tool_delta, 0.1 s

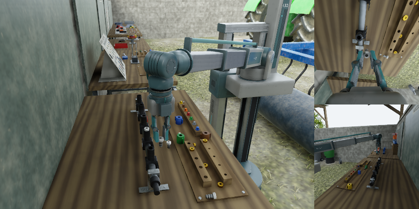R 7 378 593, 0 100 0, 95 0 32, 17. Camera 568, 0 41 91, 100 1 0

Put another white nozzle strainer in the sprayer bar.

R531478510500500502496
